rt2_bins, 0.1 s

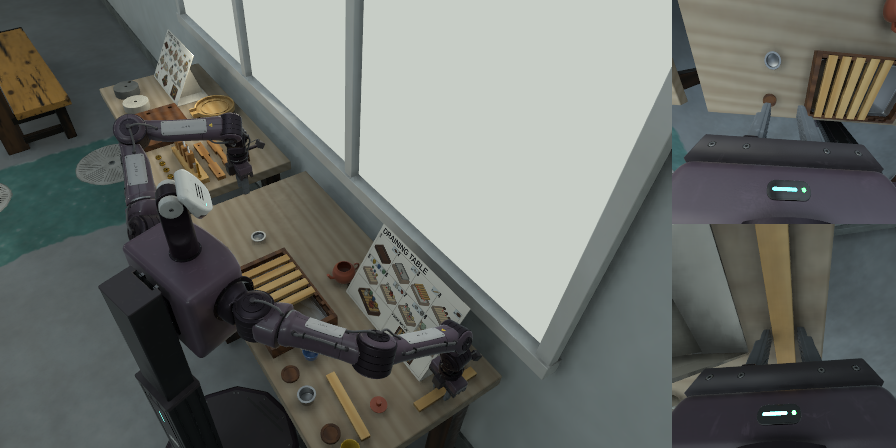R 436 -591 17, 2 7 -100, -28 -96 -7, 37. L 464 294 314, 1 0 -100, -28 -96 0, 37. Base. Camera -346 -873 1440, 54 49 -69, 67 -75 -1

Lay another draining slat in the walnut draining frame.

0 128 128 128 128 128 128 254 128 128 128 128 128 128 169 128 128 128
